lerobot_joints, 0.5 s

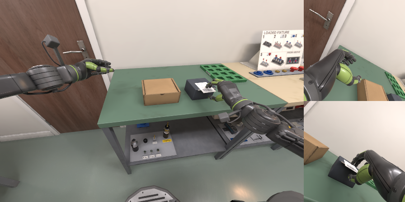R joints 138 105 -141 136 -1 -35 80, 471 -352 939, 79 3 -61, 61 2 79, 32, tips 15 22 124, 24 69 126, 7 69 125, -10 40 66, -21 39 59. L joints 122 55 -118 109 -139 19 -32, 585 122 1041, 34 -89 -29, -93 -36 0, 51, tips 15 -14 124, 21 -80 125, 4 -80 125, -12 -80 121, -27 -82 109. Torso joints 257. Base. Head -8 41. Camera 104 -12 1234, 74 -10 -66, -14 -99 0
{"right_j1.pos": 137.8, "right_j2.pos": 104.6, "right_j3.pos": -140.6, "right_j4.pos": 136.1, "right_j5.pos": -1.1, "right_j6.pos": -34.7, "right_j7.pos": 79.7, "right_grip.pos": 34, "right_thumb_x.pos": 15.2, "right_thumb_y.pos": 21.8, "right_thumb_z.pos": 124.4, "right_index_x.pos": 23.6, "right_index_y.pos": 69.0, "right_index_z.pos": 125.7, "right_middle_x.pos": 6.6, "right_middle_y.pos": 69.4, "right_middle_z.pos": 125.3, "right_ring_x.pos": -9.7, "right_ring_y.pos": 40.1, "right_ring_z.pos": 65.6, "right_little_x.pos": -21.3, "right_little_y.pos": 39.3, "right_little_z.pos": 59.2, "left_j1.pos": 122.0, "left_j2.pos": 55.1, "left_j3.pos": -117.8, "left_j4.pos": 108.9, "left_j5.pos": -139.2, "left_j6.pos": 18.8, "left_j7.pos": -31.7, "left_grip.pos": 53, "left_thumb_x.pos": 14.8, "left_thumb_y.pos": -13.7, "left_thumb_z.pos": 124.0, "left_index_x.pos": 21.2, "left_index_y.pos": -80.1, "left_index_z.pos": 125.1, "left_middle_x.pos": 4.3, "left_middle_y.pos": -79.9, "left_middle_z.pos": 124.7, "left_ring_x.pos": -12.4, "left_ring_y.pos": -80.5, "left_ring_z.pos": 121.4, "left_little_x.pos": -27.2, "left_little_y.pos": -82.5, "left_little_z.pos": 108.9, "t1.pos": 257.2, "forward.pos": 0.0, "left.pos": 0.0, "turn_left.pos": 0.0, "pan.pos": -7.8, "tilt.pos": 41.3}

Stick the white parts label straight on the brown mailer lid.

{"right_j1.pos": 137.8, "right_j2.pos": 104.6, "right_j3.pos": -140.6, "right_j4.pos": 136.1, "right_j5.pos": -1.0, "right_j6.pos": -34.8, "right_j7.pos": 79.6, "right_grip.pos": 21, "right_thumb_x.pos": 15.3, "right_thumb_y.pos": 27.5, "right_thumb_z.pos": 123.9, "right_index_x.pos": 23.6, "right_index_y.pos": 61.4, "right_index_z.pos": 125.2, "right_middle_x.pos": 6.6, "right_middle_y.pos": 62.5, "right_middle_z.pos": 124.9, "right_ring_x.pos": -10.6, "right_ring_y.pos": 40.1, "right_ring_z.pos": 66.0, "right_little_x.pos": -21.1, "right_little_y.pos": 39.3, "right_little_z.pos": 59.0, "left_j1.pos": 122.0, "left_j2.pos": 55.1, "left_j3.pos": -117.8, "left_j4.pos": 108.9, "left_j5.pos": -139.2, "left_j6.pos": 18.7, "left_j7.pos": -31.8, "left_grip.pos": 53, "left_thumb_x.pos": 14.9, "left_thumb_y.pos": -13.8, "left_thumb_z.pos": 124.0, "left_index_x.pos": 21.2, "left_index_y.pos": -79.9, "left_index_z.pos": 125.1, "left_middle_x.pos": 4.3, "left_middle_y.pos": -79.6, "left_middle_z.pos": 124.8, "left_ring_x.pos": -12.4, "left_ring_y.pos": -80.4, "left_ring_z.pos": 121.5, "left_little_x.pos": -27.5, "left_little_y.pos": -81.8, "left_little_z.pos": 109.3, "t1.pos": 257.1, "forward.pos": 0.0, "left.pos": 0.0, "turn_left.pos": 0.0, "pan.pos": -7.8, "tilt.pos": 41.3}
